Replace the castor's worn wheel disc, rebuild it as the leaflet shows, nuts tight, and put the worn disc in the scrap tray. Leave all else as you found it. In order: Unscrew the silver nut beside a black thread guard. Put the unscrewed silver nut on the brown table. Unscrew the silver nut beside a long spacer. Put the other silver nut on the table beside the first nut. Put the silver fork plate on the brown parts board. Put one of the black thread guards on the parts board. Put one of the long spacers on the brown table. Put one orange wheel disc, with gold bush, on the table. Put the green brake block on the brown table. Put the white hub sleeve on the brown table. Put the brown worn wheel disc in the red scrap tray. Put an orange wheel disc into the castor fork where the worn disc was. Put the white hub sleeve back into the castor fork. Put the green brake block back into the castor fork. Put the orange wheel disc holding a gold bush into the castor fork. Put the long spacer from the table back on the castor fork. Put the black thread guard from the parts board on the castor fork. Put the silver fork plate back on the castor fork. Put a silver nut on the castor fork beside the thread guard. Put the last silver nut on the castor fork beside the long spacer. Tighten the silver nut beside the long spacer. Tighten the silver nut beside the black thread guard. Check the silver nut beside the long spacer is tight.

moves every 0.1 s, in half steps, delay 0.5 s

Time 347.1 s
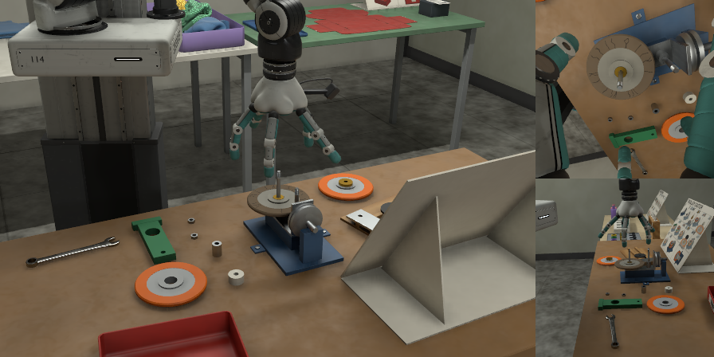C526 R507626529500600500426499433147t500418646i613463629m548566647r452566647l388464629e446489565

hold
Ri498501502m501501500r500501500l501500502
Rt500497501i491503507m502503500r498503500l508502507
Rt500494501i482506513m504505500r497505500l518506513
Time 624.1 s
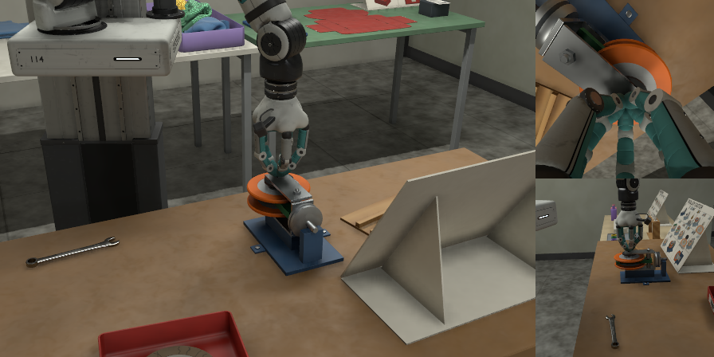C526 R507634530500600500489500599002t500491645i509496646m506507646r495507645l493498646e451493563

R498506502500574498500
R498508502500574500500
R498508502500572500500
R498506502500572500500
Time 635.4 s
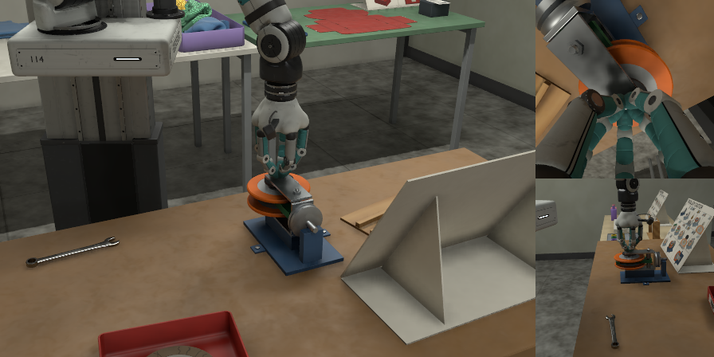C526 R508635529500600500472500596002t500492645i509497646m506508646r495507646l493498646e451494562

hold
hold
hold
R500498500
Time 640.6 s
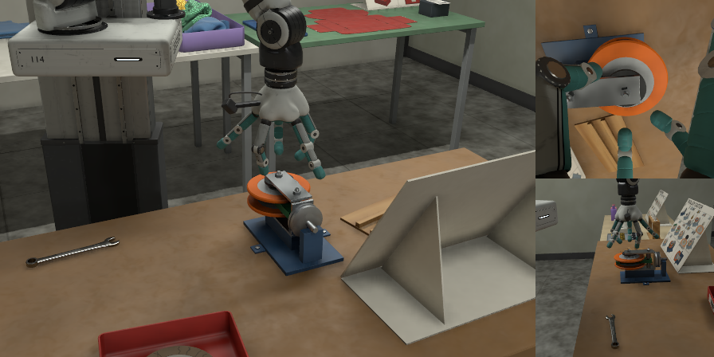C526 R507629529500600500562500578062t500453647i613463629m521528638r479529638l389464631e448490564

R498508502500532500500t500508498m497496500r503496500
R498506502500530500500t500506499m498497500
R498506502500528500500t500505500
R496506499500528500500t500505500
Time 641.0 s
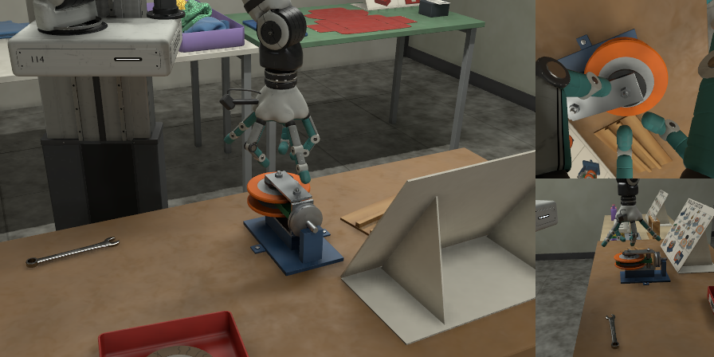C526 R508630529500600500580500560038t500468635i613463629m515520633r485520633l389464631e448491564

R496506499500526500500t500502499i499500501m499498499r501498499l499500499
R498506502500516498500t500501500i500499500m500500499r500500499l498500498
R498506502500506498500t500501500i500500499m500501500l497499497
R498506502m500501500r500501500
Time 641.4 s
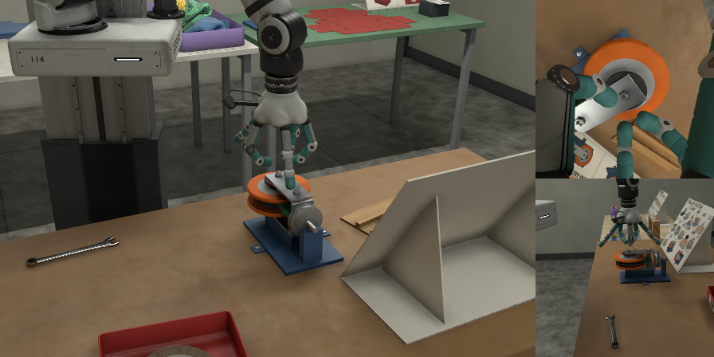C526 R507632530500600500592500540026t500477633i613463629m512516633r488516633l389464631e449492563

R498506502
Ri504499496
Ri504499496
hold
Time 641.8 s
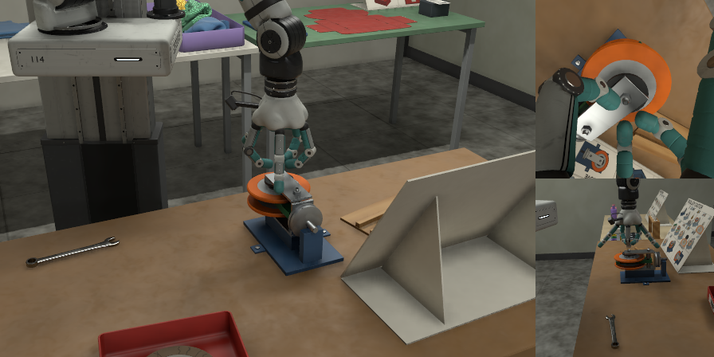C526 R507633529500600500596500528024t500479632i612463630m512516632r489516632l390464632e450493563

hold
R498500502
R497504504
R497506504i502499498
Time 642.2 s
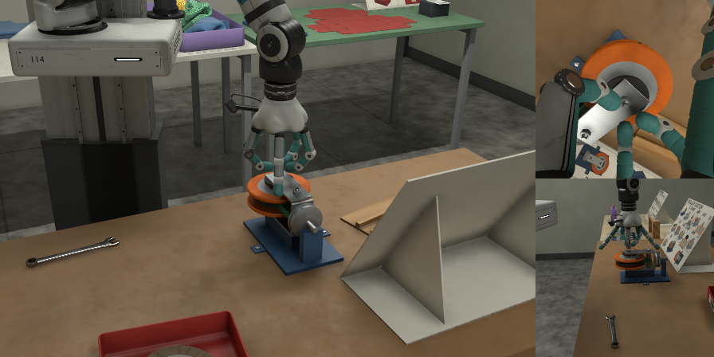C526 R507634529500600500596500528023t500480632i610464632m511516632r489516632l388464630e450493562

R498508502
R498508500t500501500i503499497r500499500l499500499
R498508502t500503498i501500499m499498499r501498499l501500501
R498506502t500501500i503499497m501500500r499500500l499500499
R496506501t500502499i502499498m499498499r501499499l499500499
R496504501t500500501i504499496m500500501r500500501l498499498
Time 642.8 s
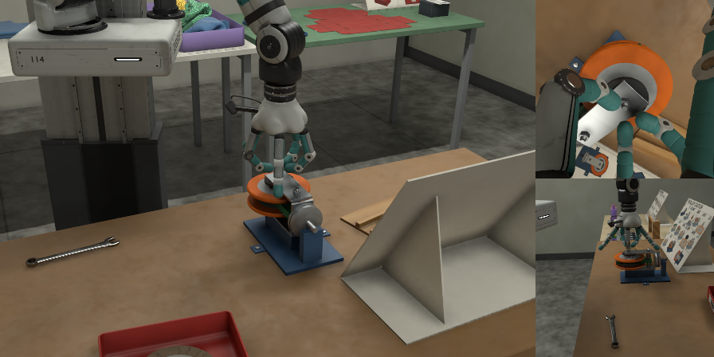C526 R507636530500600500596500528023t500480632i610465632m511516632r489516632l388464630e451494562

R498502502t500501500i503499497m499500500r501499500l498499498
R498500502t500499501i504499496m500500501r500500501l497499497
R498500502l498500498
hold
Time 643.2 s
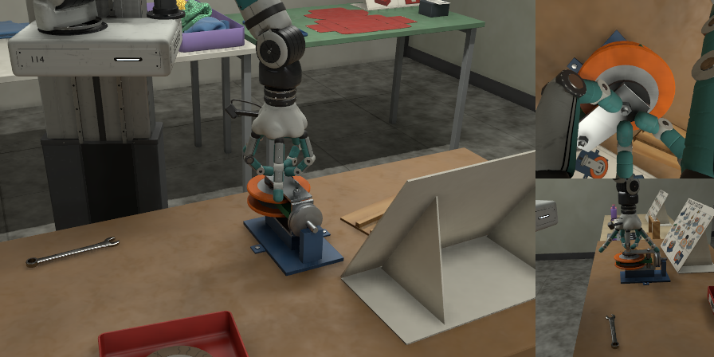C526 R507638529500600500596500528021t500482632i609465633m511516632r489515632l389464631e452495562

Rl498499498
Rl497499497
Rt500503500i503499497m498497500r502497500l498499498
Rt500505500m497496500r503496500
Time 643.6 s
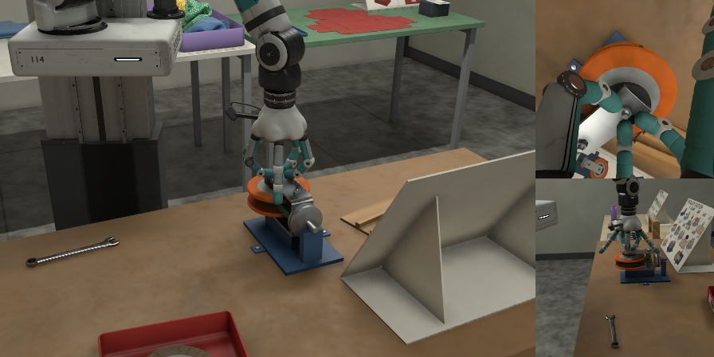C526 R507639529500600500596500528021t500482632i609465632m511515632r489515632l388464630e452495561

Rt500505500m497496500r503496500
Rt500505500m497496500r503496500
Rt500505500m498498500r503496500
Rt500500499m499499499r501499499
Rt500502497m498497497r501498497l501500500
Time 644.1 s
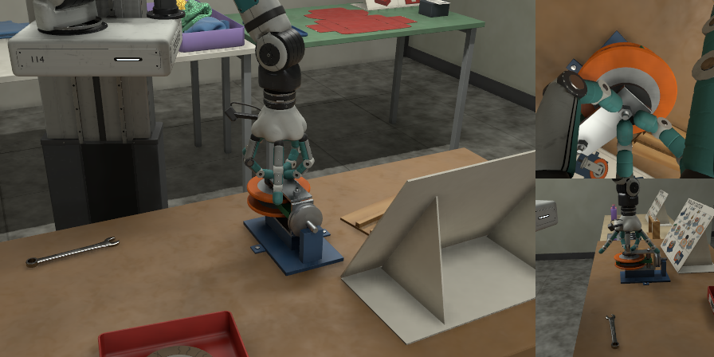C526 R507639529500600500596500528016t500484633i609465632m510513633r491513633l388464630e452496561

Rt500504496i499500500m497496496r502497496l503501503
R498498502498506500500t500504498i496501503l506502505
R498498502498516500500t500503498i495501504r502498498l506502505
R498500502500530500500i497501502l506502505
R498500502500542500500i499500501r502498499l506502505
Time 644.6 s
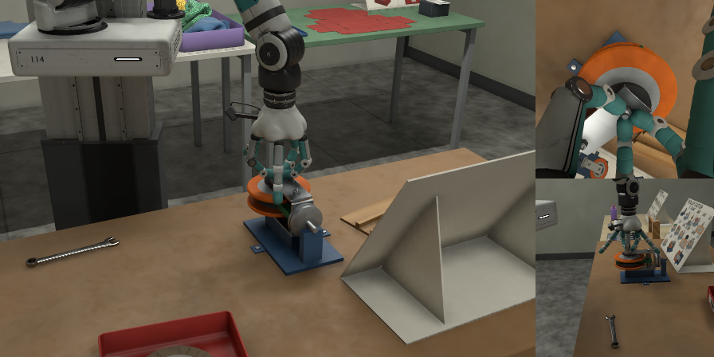C526 R507638529500600500596500528010t500487633i609465632m508511634r492510633l388463630e452495561

R498500502500548500500
R500500502500550500500t500504497i501500500
R500500502500550500500t500505497m497496497r502497498
R499500504500550500500t500505496i499500500
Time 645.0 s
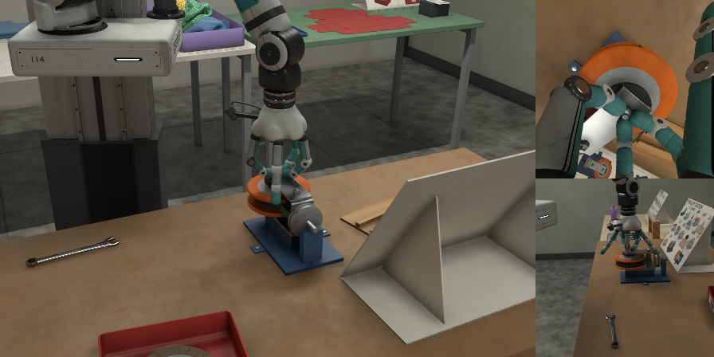C526 R507639529500600499598500520009t500488632i602467638m508511633r493510632l395466636e452495562

R499500504500552498500i498501501
R500500502500552498500i496501502
R500500502500552500500i495502503
R500500502500550500500i495502503
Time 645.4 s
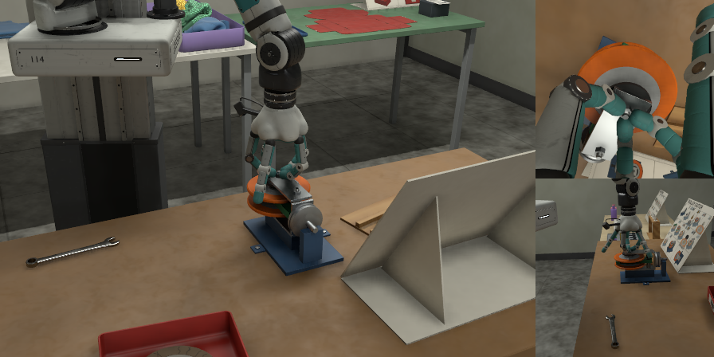C526 R507639529500600499599500485009t500487632i600467640m508510632r493510632l400467640e453496562

R500500502500550500500i495502503
R500500502500552500500
R500500502500552500500
R500500502500550498500
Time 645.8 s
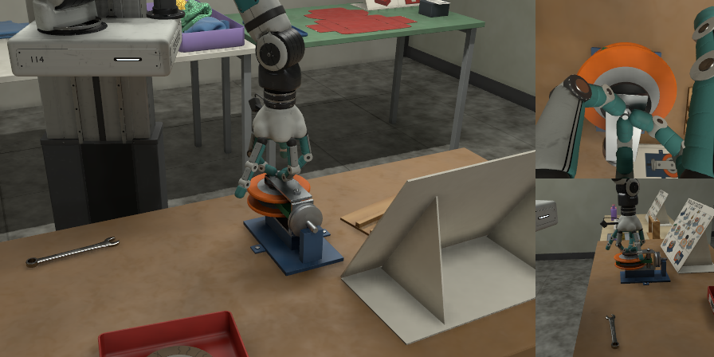C526 R507639530500600500586500449009t500487632i597468641m508510632r493510632l400467640e453496561

R500500502498550498500
R498500500498552500500i499500500m497498498r501494497
R498500500500552500500
R498500502500550500500
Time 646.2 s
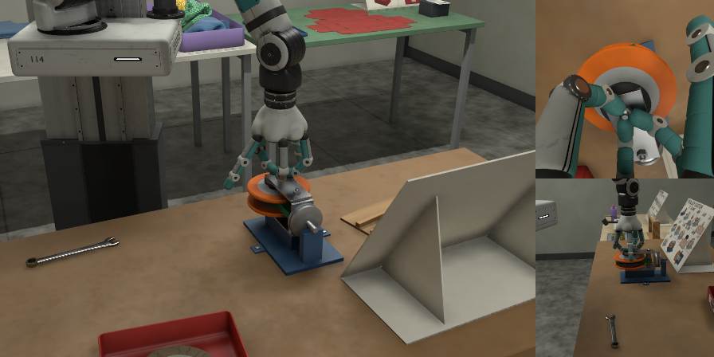C526 R507639530500600500561500421009t500487632i592470644m508509632r493511632l400467640e453496562

R498500502500550500500i498500501m496499498
R498500502500552498500
R498500502500552498500
R498500502500552500500
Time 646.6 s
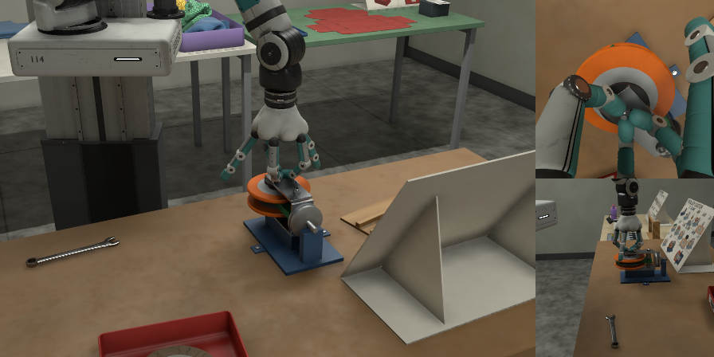C526 R507639530500600499527499404009t500488631i591471645m508509632r493511633l400467640e453496562

R498502502500552500500
R498502502500550500500r501493496
R498502502500550500500
R498502500500552500500
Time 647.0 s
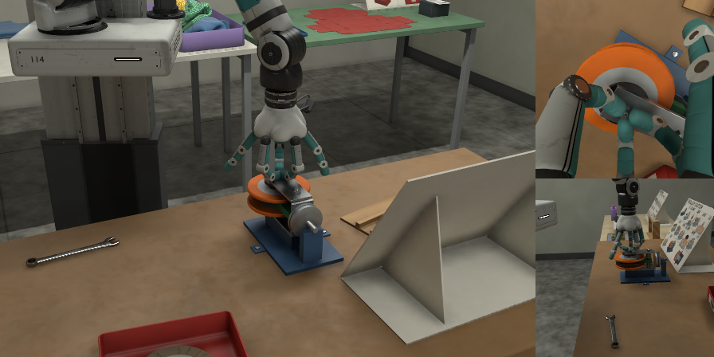C526 R508638530500600499490499401009t500488631i589471645m508509632r493511633l400467640e452495562

R498504500500552498500
R498504500500550498500
R498502500500544500500
R498502502500536500500
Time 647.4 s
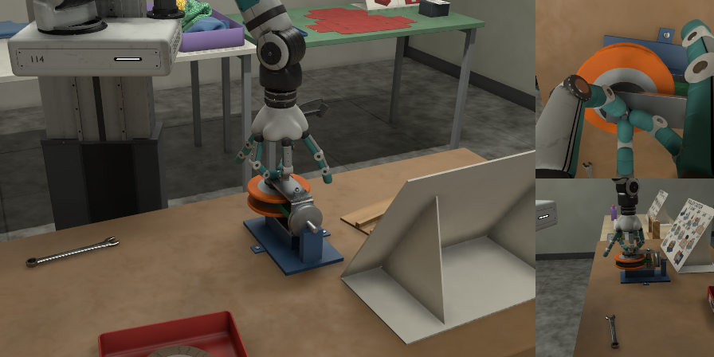C526 R507638530500600499454499411009t500488631i589471646m508510632r492510632l400467640e453496562

R498502502500524500500
hold
hold
hold
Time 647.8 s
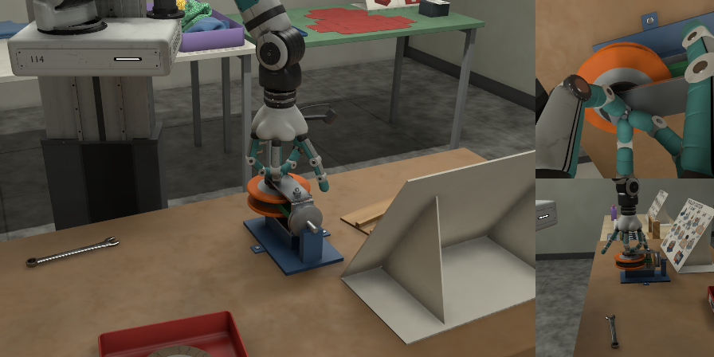C526 R507638530500600500424500434009t500488632i589471646m507510632r493511632l400467640e452496561

R498498502
hold
hold
hold
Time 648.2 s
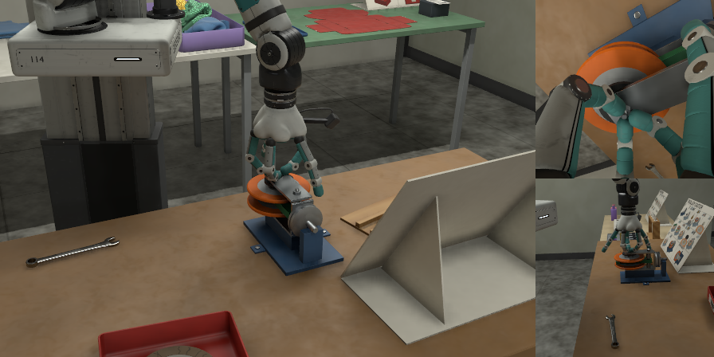C526 R507638529500600500416500446009t500488632i589471646m508510632r493511632l400467640e452496561

R498498502
hold
Rt500505497m497499499r502494496
hold
Rt500503498m498499499r501496497
Rt500501499m500500499r501499499
Rt500499500r500501500
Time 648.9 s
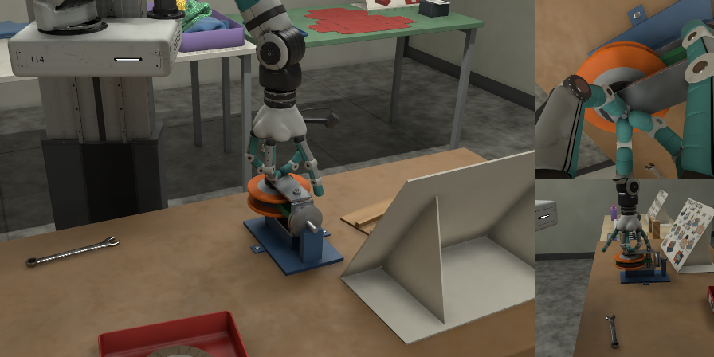C526 R507638529500600500416500446009t500488632i589471646m507510632r492510632l400467640e452495562

Rm501501500
Rt500498500r499501500
Rt500498500m501502500r499502500
Rt500496500i502500499m503503500r498503500l499500499
Rt500496500i512496493m503504500r498504500l493498495
Ri518495489l490497492
Ri517495488m501502501
Rt500499501i512496491l493498494
R499500504i507497494
R499500504500496500500i504499496l497499497
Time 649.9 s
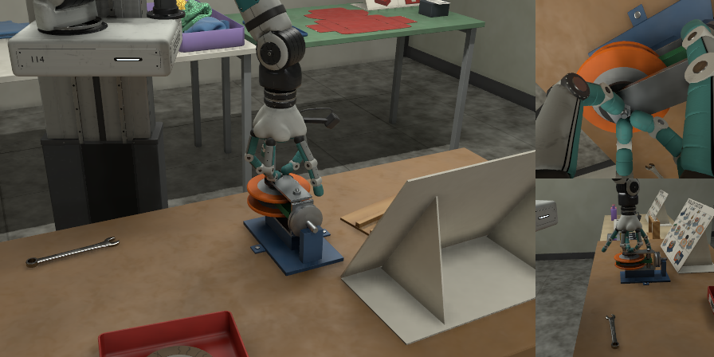C526 R507638530500600500416500446016t500484632i590471645m509513632r490513632l400467640e452495562

R497500504500478500500
R498498502500456500500i503499497
R498498502500432500500i504499496l498499498
R498498502500414500500i504499496l497499497
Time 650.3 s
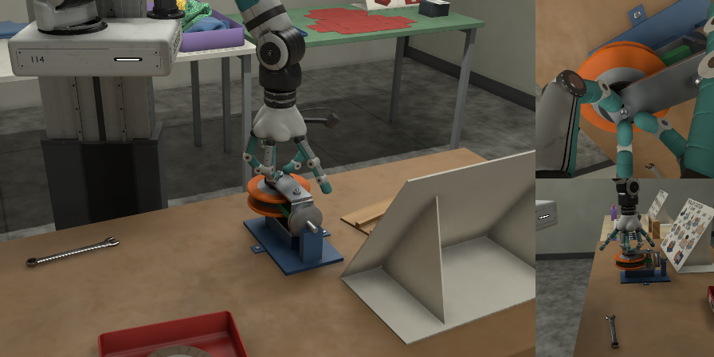C526 R507638530500600500416500446021t500482633i610464632m511515632r489515632l389464631e452495562

R498498502500406500500i504499496
R498496502500404500500
R498496502500406500500
R498498502500406500500
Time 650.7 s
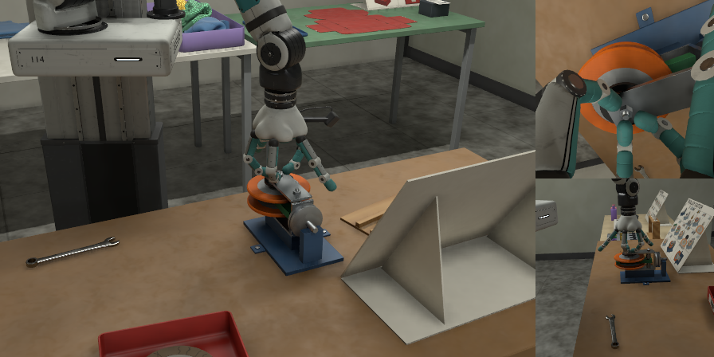C526 R507639530500600500431500428021t500481633i610464632m511515633r489515632l389464631e453496562

R498500502500404500500
R498500500500404500500
R498498500500404500500
R498498502500404500500
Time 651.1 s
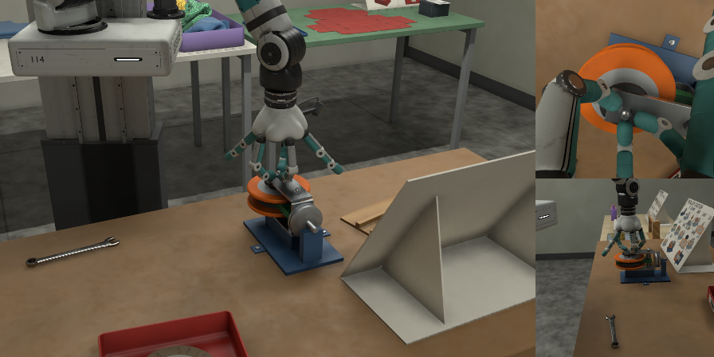C526 R507638530500600500493500400021t500481633i611464631m511515633r489515632l388464630e452495562

R498498502500406500500
R498498502500406500500
R498498502500404500500
R498498502498408500500
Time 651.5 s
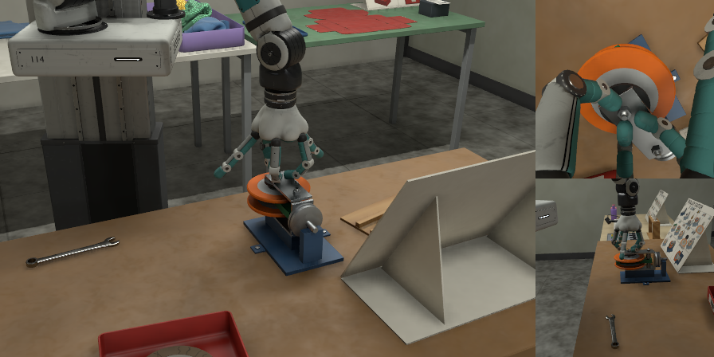C526 R507639530500600500560500420021t500481633i611464631m511515633r489515632l388464630e452496562

R498498502498426500500
R498498502500448500500
R498498502500474500500
hold
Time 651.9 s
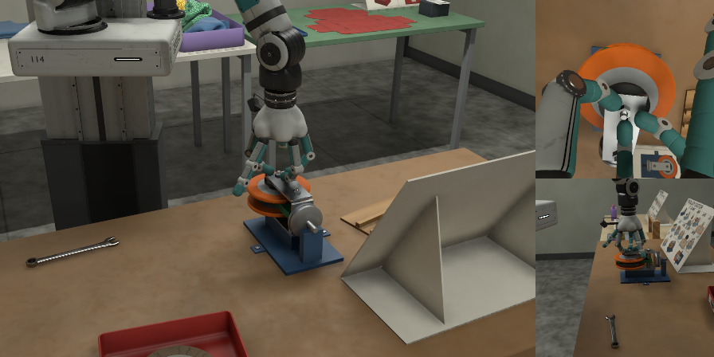C526 R507639530500600500598500478021t500481633i611464631m511515633r489515632l388464630e452496562

R498498502500500500500
hold
hold
Rt500503500i502499498m499498500r501499500l499500499
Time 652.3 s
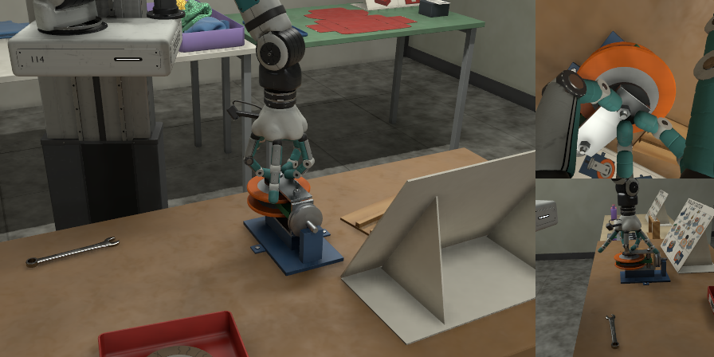C526 R507639530500600500596500527021t500481633i611464631m511515633r489515632l388464630e452495562

Rt500505500m497496500r503496500
Rt500505500m497496500
Rt500505500m497496500r503496500
Rt500501500m497496500r503496500
Rt500500499m497496500r503496500
R498498502t500503497m499498498r501499498
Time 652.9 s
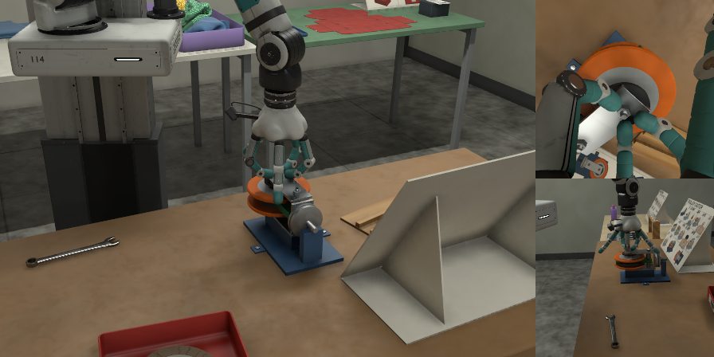C526 R507639530500600500596500528019t500483633i611464631m510514633r490515632l389464631e452495562

Rt500507495i499500501m497497495r502497496l501500500
Rt500510493i495501504m496495493r504495494l504501503
Rt500507496i493502506m497496496r503496497l505502504
Ri494502505m496495496r503495496l503501503
